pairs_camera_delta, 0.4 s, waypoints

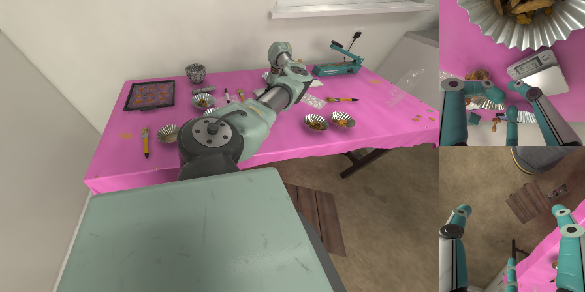R 490 158 222, 0 61 79, -17 -78 60, 142, tips 0 -82 147, 71 41 147, -71 41 147. L 313 -308 836, 24 38 89, -95 28 14, 9, tips 0 0 147, 16 -9 108, -17 -9 109. Camera 532, 0 -61 -79

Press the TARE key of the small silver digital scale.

R: position x=+0 y=+0 z=+0 rotation rx=+0.0 ry=+0.0 rz=+0.0 | L: position x=+1 y=+14 z=+21 rotation rx=+0.0 ry=+0.0 rz=-0.1 grip=+1 thumb thumb_x=+0 thumb_y=+0 thumb_z=+1 index index_x=+0 index_y=+0 index_z=+0 middle middle_x=+0 middle_y=+0 middle_z=+0
